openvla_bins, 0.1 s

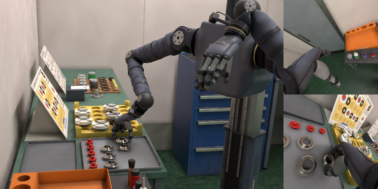R -91 201 1705, -4 96 28, -90 -16 41, 43, tips 15 7 125, 15 86 126, 6 43 74, -10 40 66, -22 39 60. L 200 -33 1033, -3 96 28, 76 -16 63, 96, tips 15 12 123, 21 -106 124, 4 -106 125, -13 -107 122, -28 -104 102. Base. Camera 1524, 3 -96 -28

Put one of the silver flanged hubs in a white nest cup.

128 129 128 128 128 128 76 128 131 128 128 125 128 128 128 128 128 128 128 128 128 128 128 128 128 128 128 128 255 128 128 128 128 128 128 128 128 128 128 128 128 128 128 128 128 128 128
